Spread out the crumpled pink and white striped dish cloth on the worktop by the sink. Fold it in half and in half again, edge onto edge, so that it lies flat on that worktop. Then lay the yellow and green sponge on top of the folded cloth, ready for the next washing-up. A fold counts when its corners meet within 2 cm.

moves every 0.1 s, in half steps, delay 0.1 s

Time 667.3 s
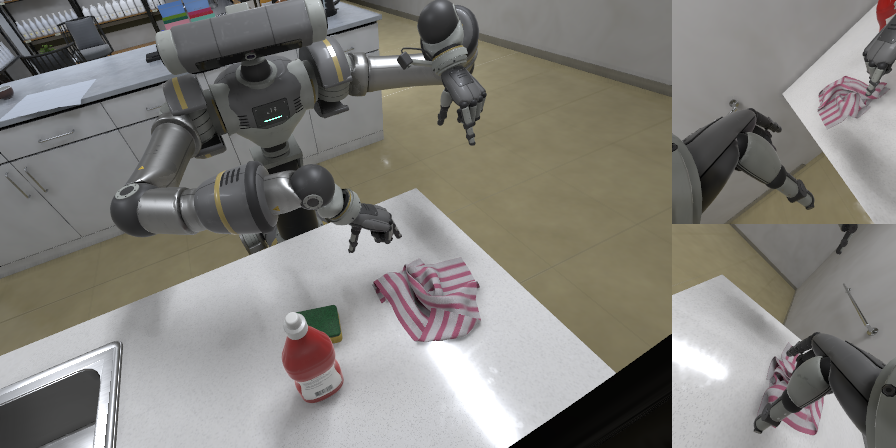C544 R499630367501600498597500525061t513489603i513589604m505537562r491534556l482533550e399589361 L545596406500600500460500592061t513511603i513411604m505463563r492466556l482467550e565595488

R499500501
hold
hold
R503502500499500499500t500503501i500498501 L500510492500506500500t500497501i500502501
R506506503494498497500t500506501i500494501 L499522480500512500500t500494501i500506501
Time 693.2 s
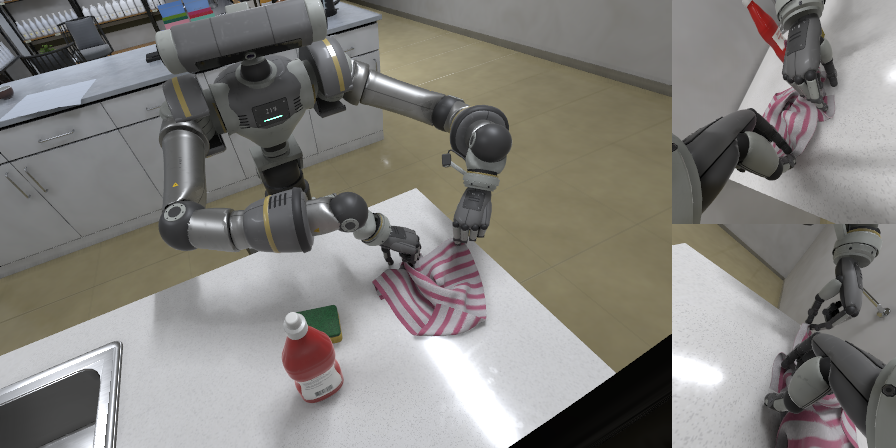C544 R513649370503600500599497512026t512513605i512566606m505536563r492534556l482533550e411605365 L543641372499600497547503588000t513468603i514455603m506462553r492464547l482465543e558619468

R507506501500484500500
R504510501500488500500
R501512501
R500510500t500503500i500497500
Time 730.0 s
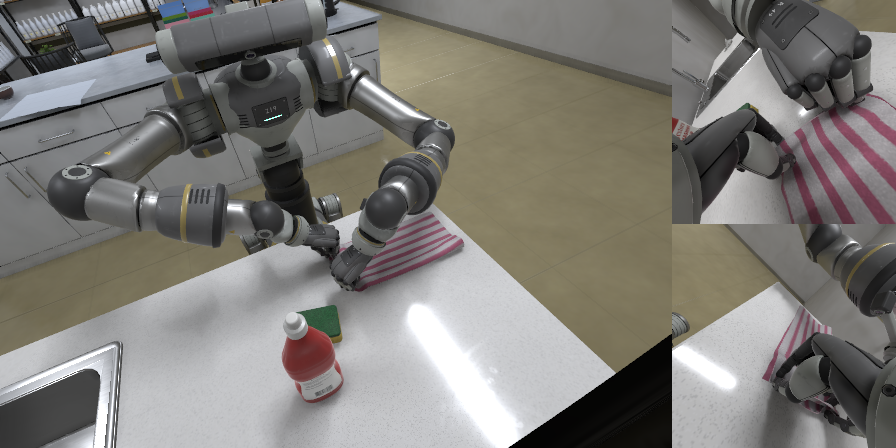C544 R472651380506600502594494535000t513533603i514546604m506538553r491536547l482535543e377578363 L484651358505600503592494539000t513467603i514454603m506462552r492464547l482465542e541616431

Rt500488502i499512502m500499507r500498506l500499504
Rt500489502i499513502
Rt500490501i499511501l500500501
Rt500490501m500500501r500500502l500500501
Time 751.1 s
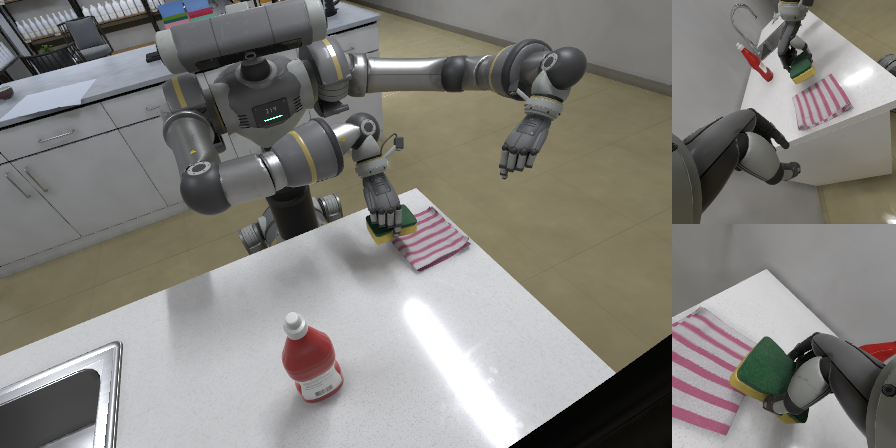C544 R510632383500600500531500405031t512509605i512568606m505536559r492535553l482534548e431588370 L573619399500600500573500569012t513478604i513443606m506464562r492467556l482467550e565598481

R571530561499488499500t501512499l500500498e568516547
R555536546500490500500t501509499i501491499m500500497
R539540531t500506499i500495499m500500498r500500498l500501498
R522542518t500505500e518536519
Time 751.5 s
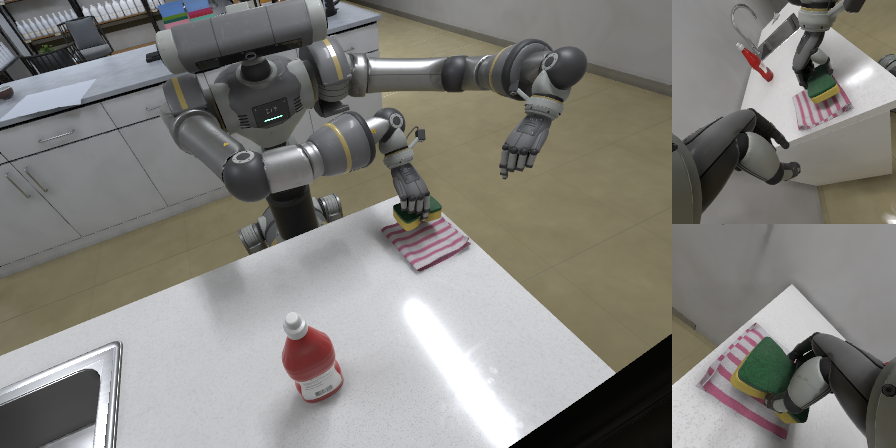C544 R525639396500600500539500408026t513513604i513565605m505536557r492534551l482533546e445592380 L573619399500600500573500569012t513478604i513443606m506464562r492467556l482467550e565598481

R509538508t500504500i500496500m500501500r500501500l501500500e505544510
R503528503t500504500i501496500m500500502r500500501l501499502e499534504
R500514500t500504500i501497500r500500502l500500501
R500506500t500499501i500501501m500500502l500500501
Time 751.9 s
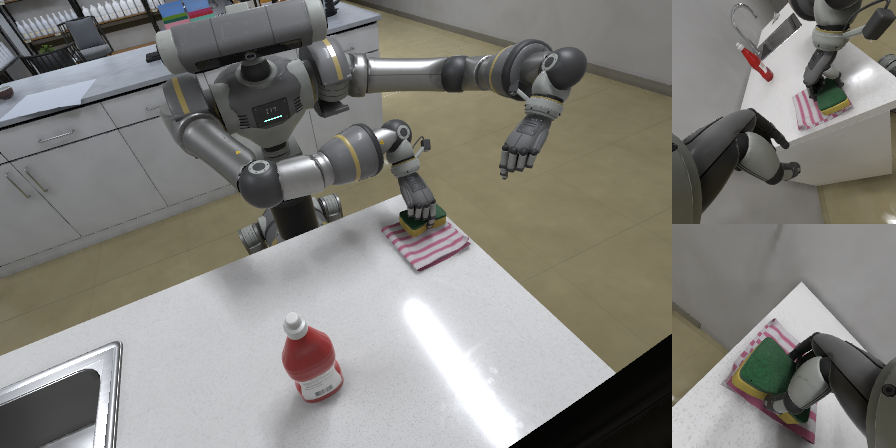C544 R528646398500600500539500408028t513511605i512567605m505537557r492535550l482534545e448599383 L573619399500600500573500569012t513478604i513443606m506464562r492467556l482467550e565598481

Rt500490501i500510501m500500503r500500502l500500501
Rt500486500i500515500m500500504r500500503l500500502
Rt500488499i500512499r500500502l500500502
Rt500492499i500508499r500500502
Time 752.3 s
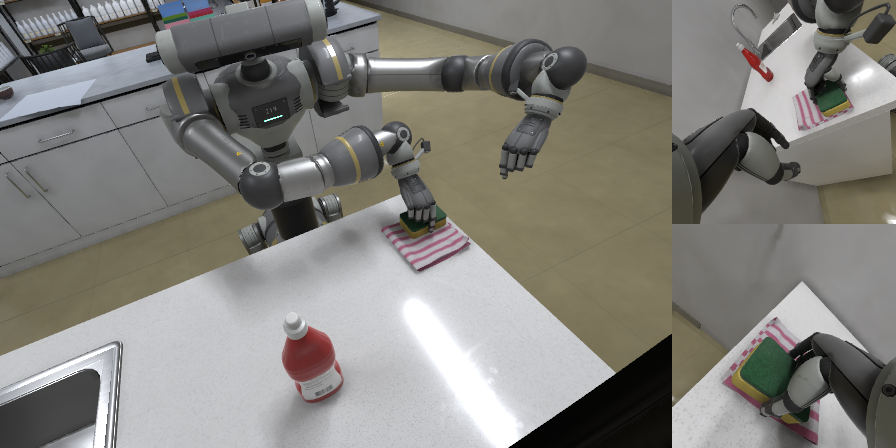C544 R529648398500600500539500408041t512503606i512576606m505537560r492535552l482534547e448600383 L573619399500600500573500569012t513478604i513443606m506464562r492467556l482467550e565598481

Rt500497499i500502499l500500501
hold
Rt500501500r500499501
hold
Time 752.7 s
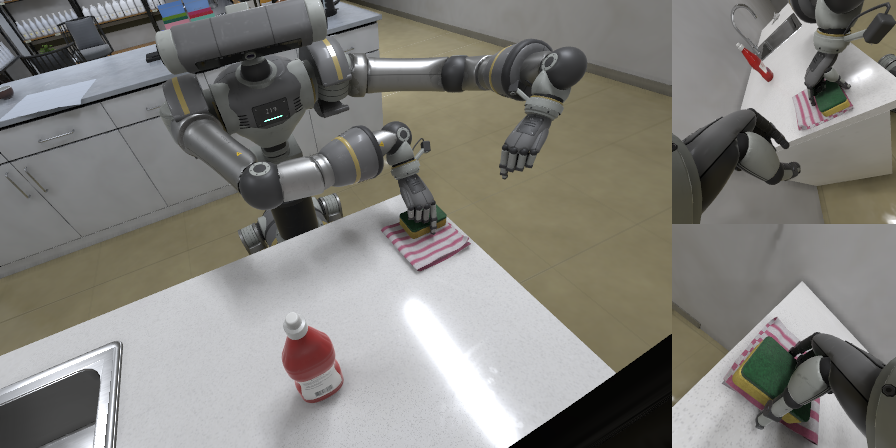C544 R529648398500600500539500408055t512493604i512585605m505537562r492535555l482534549e448600383 L573619399500600500573500569012t513478604i513443606m506464562r492467556l482467550e565598481

Rl501499501
R500498500
R500490500
R500478500
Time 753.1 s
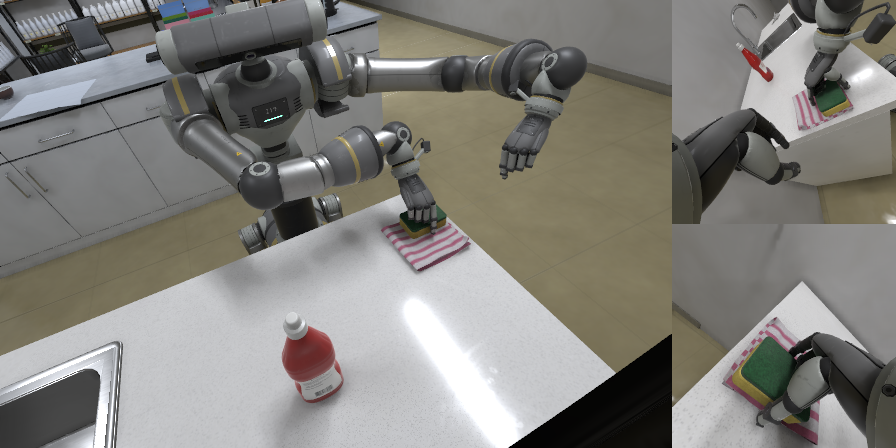C544 R529647398500600500539500408054t512494604i512585605m505537562r492534556l482533550e448600383 L573619399500600500573500569012t513478604i513443606m506464562r492467556l482467550e565598481

R499460499
R494446497500498500500
R477444489500496500500
R458448477500494500500e462454464
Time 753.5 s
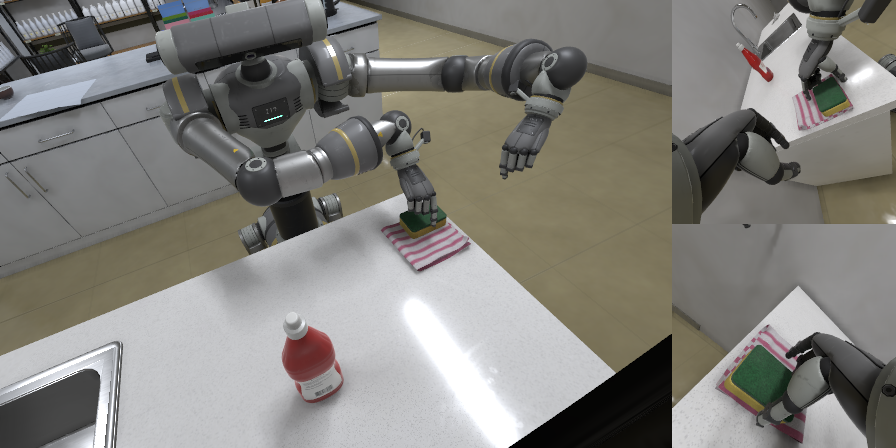C544 R528639398500600500540500408054t512494604i512585605m505537562r492534556l483533550e447596382 L573619399500600500573500569012t513478604i513443606m506464562r492467556l482467550e565598481

R437456465500492500500e439444451
R421460459500490500500e419458446
R412464456500490500500e408476446
R412464453501488501500e402482452
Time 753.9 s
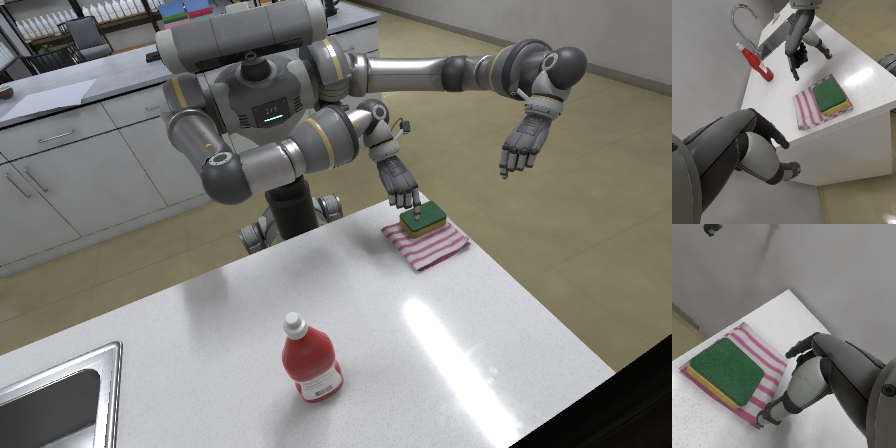C544 R515629391500600500545499411054t512494604i512585605m505537562r492534556l483533550e434587373 L573619399500600500573500569012t513478604i513443606m506464562r492467556l482467550e565598481

R412466453501488501500e398482459
R414464455500490500500
R415466456500490500500
R422468460501490501500
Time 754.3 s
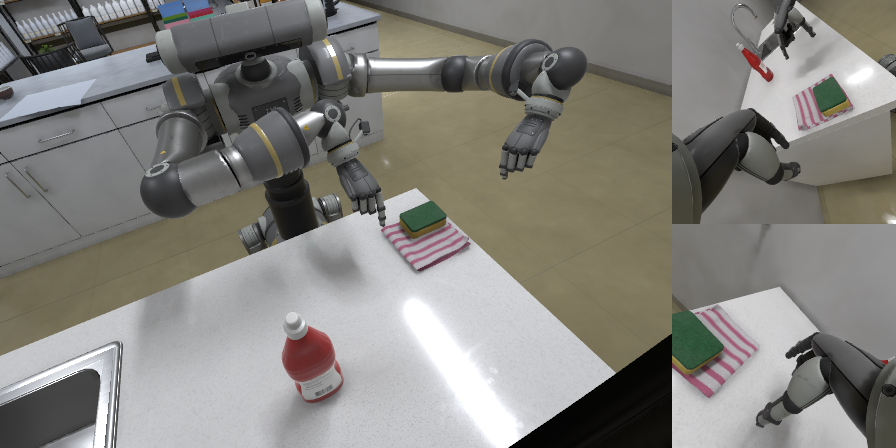C544 R496621381501600500552499415054t512494604i512585605m505537562r492534556l483533550e412583364 L573619399500600500573500569012t513478604i513443606m506464562r492467556l482467550e565598481

R441476469500492503500
R464486480499494501500
R484494491
hold
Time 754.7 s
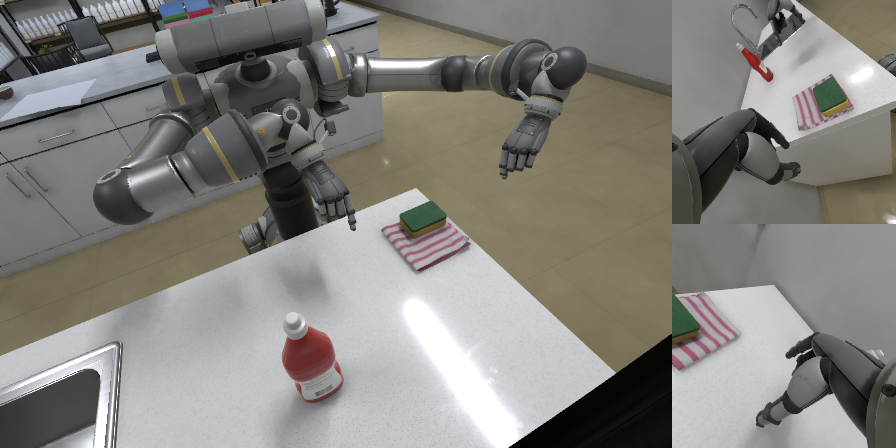C544 R482616375500600500558500418054t512494604i512585605m505537562r492534556l483533550e396582361 L573619399500600500573500569012t513478604i513443606m506464562r492467556l482467550e565598481

R500500500
hold
hold
R500500500
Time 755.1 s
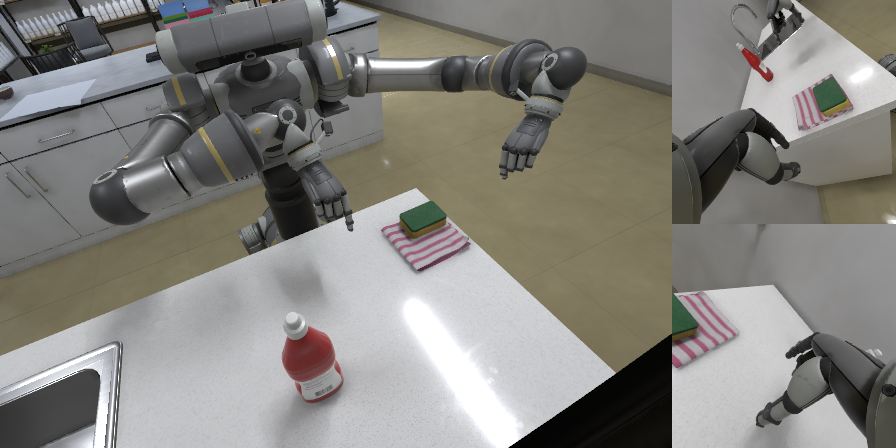C544 R482616374500600500558500419054t512494604i512585605m505537562r492534556l483533550e395582361 L573619399500600500573500569012t513478604i513443606m506464562r492467556l482467550e565598481

hold
hold
hold
hold
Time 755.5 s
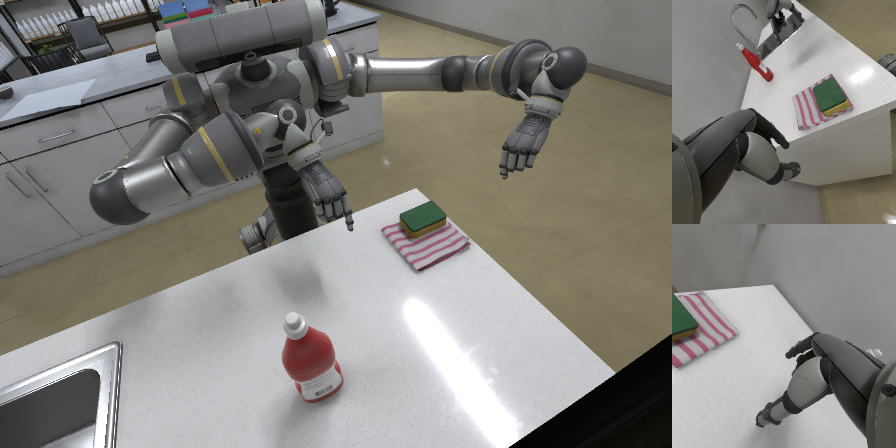C544 R482616374500600500558500419054t512494604i512585605m505537562r492534556l483533550e395582361 L573619399500600500573500569012t513478604i513443606m506464562r492467556l482467550e565598481

done
